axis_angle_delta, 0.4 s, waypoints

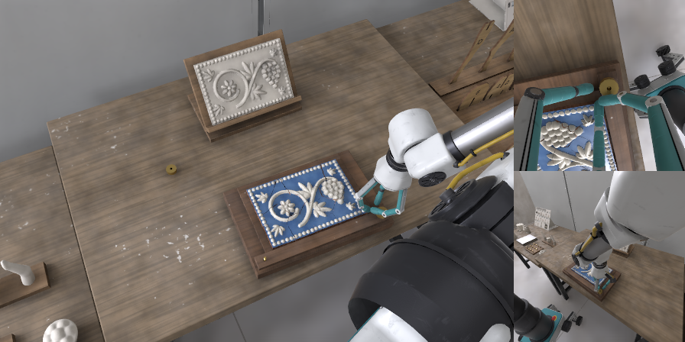R 227 -460 58, 1 1 -100, -46 89 0, 17, tips 0 -16 199, -6 9 193, -15 8 199. Base. Camera 51 97 997, 40 -37 -84, -68 -73 0

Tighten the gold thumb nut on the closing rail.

position: -1.0 -0.5 0.6; rotation: -0.38 0.93 0.02 0.9; gripper: 5.7; thumb: 0.0 -0.7 0.0; index: 6.9 1.5 0.8; middle: -0.5 0.4 0.0
base: 0.0 0.0 0.0
